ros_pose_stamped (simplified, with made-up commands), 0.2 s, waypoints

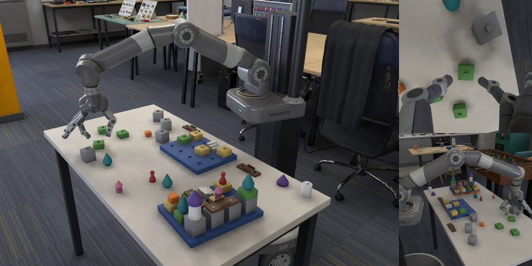R 778 -10 66, 0 0 -100, 99 -15 0, 58, tips 0 -41 176, 30 125 157, 0 39 178, -30 125 157. Base. Camera 854 1399 684, -32 -85 -42, -94 35 0
pose: {position: {x: 0.7779, y: -0.0099, z: 0.0660}, orientation: {x: -0.757, y: -0.654, z: -0.001, w: 0.002}}
gripper: {position: 0.0575}
thumb: {thumb_x: 0.0000, thumb_y: -0.0414, thumb_z: 0.1756}
index: {index_x: 0.0303, index_y: 0.1246, index_z: 0.1569}
middle: {middle_x: 0.0000, middle_y: 0.0394, middle_z: 0.1782}
ring: {ring_x: -0.0303, ring_y: 0.1245, ring_z: 0.1572}
base: {forward: 0.0000, left: 0.0000, turn_left: 0.000}

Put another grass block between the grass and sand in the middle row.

pose: {position: {x: 0.7797, y: -0.0084, z: 0.0559}, orientation: {x: -0.757, y: -0.654, z: -0.001, w: 0.002}}
gripper: {position: 0.0581}
thumb: {thumb_x: 0.0000, thumb_y: -0.0410, thumb_z: 0.1756}
index: {index_x: 0.0303, index_y: 0.1240, index_z: 0.1574}
middle: {middle_x: 0.0000, middle_y: 0.0392, middle_z: 0.1782}
ring: {ring_x: -0.0303, ring_y: 0.1245, ring_z: 0.1574}
base: {forward: 0.0002, left: 0.0000, turn_left: 0.000}
